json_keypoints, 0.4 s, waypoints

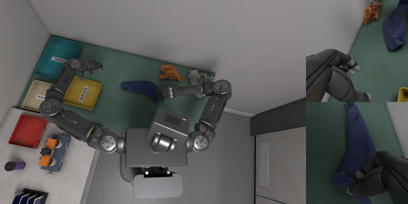R 417 -76 41, -15 -14 -98, 75 63 -21, 3, tips 12 26 106, 17 42 105, 3 42 107, -11 39 103, -24 40 92. L 553 347 132, 5 -7 -100, -54 84 -9, 45, tips 13 -10 104, 18 -68 105, 3 -68 105, -10 -68 102, -23 -70 92. Base. Camera 6 103 1213, 30 -11 -95, -2 -99 11
{"right": {"points": [435.4, -59.3, 158.6, 408.1, -83.2, 43.7, 425.6, -68.5, 38.8], "thumb": [12.0, 26.1, 106.4], "index": [17.3, 41.8, 105.3], "middle": [3.4, 42.1, 106.9], "ring": [-11.2, 39.3, 102.5], "little": [-23.6, 39.7, 92.0]}, "left": {"points": [547.6, 356.1, 251.8, 535.7, 374.7, 129.4, 570.8, 319.7, 135.2], "thumb": [12.8, -10.1, 104.4], "index": [17.9, -68.3, 105.2], "middle": [3.2, -68.0, 105.0], "ring": [-10.3, -68.2, 102.2], "little": [-22.8, -70.2, 92.0]}, "base": [0.0, 0.0, 0.000]}

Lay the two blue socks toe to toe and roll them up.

{"right": {"points": [481.1, -17.6, 152.6, 426.0, -65.1, 56.7, 438.9, -54.3, 45.9], "thumb": [14.0, 50.9, 98.1], "index": [17.0, 32.3, 101.9], "middle": [4.2, 35.0, 102.7], "ring": [-10.9, 39.3, 102.2]}, "left": {"points": [546.9, 355.5, 251.1, 535.1, 374.7, 128.7, 570.7, 319.5, 134.4], "thumb": [12.8, -10.2, 104.6], "index": [17.5, -69.1, 105.2], "middle": [3.2, -68.2, 105.0], "ring": [-10.3, -68.2, 102.0], "little": [-22.8, -70.3, 91.9]}, "base": [0.5, -0.1, 0.000]}
